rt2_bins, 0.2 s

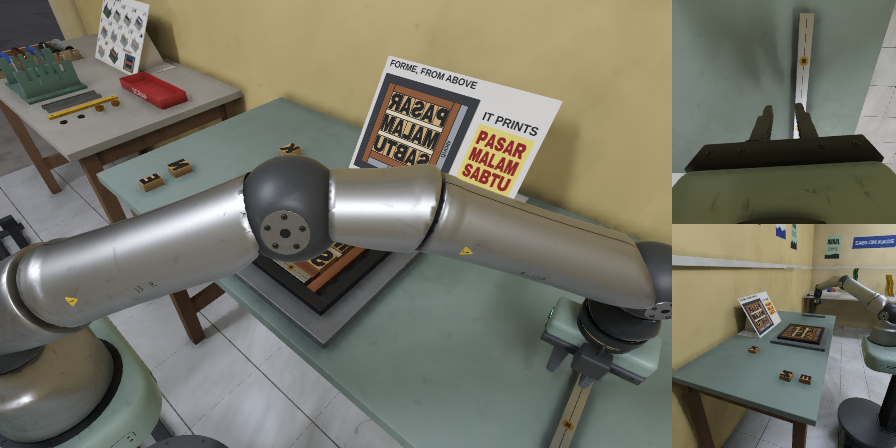R 538 -524 67, 13 2 -99, 12 -99 0, 32. Base. Camera 112 -468 587, 56 51 -66, 67 -74 -1

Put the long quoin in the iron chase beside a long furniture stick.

0 132 113 119 130 128 114 182 128 128 128
